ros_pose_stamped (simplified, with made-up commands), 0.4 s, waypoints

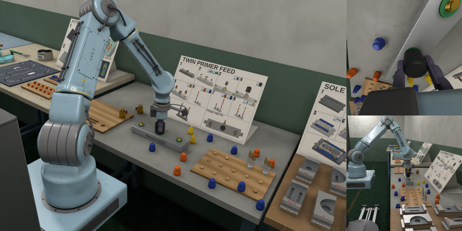R 487 -14 68, -1 0 -100, 77 64 0, 39. Base. Camera -341 -562 662, 76 45 -47, 54 -84 7
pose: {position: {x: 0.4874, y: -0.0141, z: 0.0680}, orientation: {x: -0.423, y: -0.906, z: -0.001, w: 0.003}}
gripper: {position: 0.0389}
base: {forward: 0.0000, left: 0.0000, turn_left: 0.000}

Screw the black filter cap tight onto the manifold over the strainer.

pose: {position: {x: 0.4875, y: -0.0109, z: 0.0670}, orientation: {x: -0.509, y: -0.861, z: 0.000, w: -0.001}}
gripper: {position: 0.0294}
